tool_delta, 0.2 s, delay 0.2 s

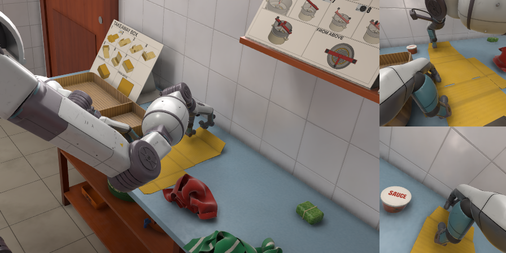R 116 865 1459, 13 99 8, 79 -15 60, 27, tips 24 24 133, 25 88 135, 8 54 93. L -166 891 1286, 31 86 -41, -82 1 -58, 28, tips 25 -25 133, 24 -92 135, 8 -54 93. Base. Camera 893, 4 50 86, 100 -8 0

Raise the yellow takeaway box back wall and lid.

R501513527524500500501t501500501i500503500m500500500 L494500509500500499501t498499501i499497501m500500500 B500500500
